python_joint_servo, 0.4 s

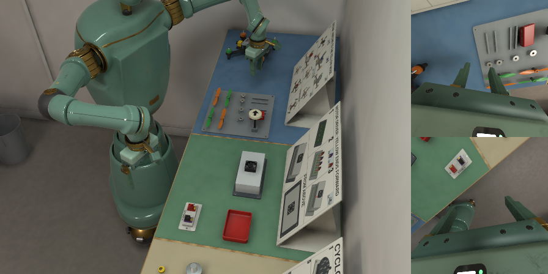R joints 121 57 -105 75 -120 119 157, 539 -435 1067, 0 0 -100, 0 -100 0, 110. L joints 116 61 -108 109 129 -102 78, 466 312 983, -1 0 -100, -1 -100 0, 42. Torso joints 294. Base. Camera 1234 -983 2006, -46 56 -68, 80 60 -4
right.servo_j([2.116, 1.002, -1.841, 1.312, -2.089, 2.071, 2.733])
right.gripper.move(0.110)
left.servo_j([2.030, 1.060, -1.893, 1.902, 2.245, -1.775, 1.358])
left.gripper.move(0.042)
torso.move(0.294)
base.move(0.000, 0.000, 0.000)

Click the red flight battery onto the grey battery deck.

right.servo_j([2.115, 1.002, -1.841, 1.311, -2.088, 2.071, 2.732])
left.servo_j([2.019, 0.820, -1.920, 1.743, 2.260, -1.692, 1.694])
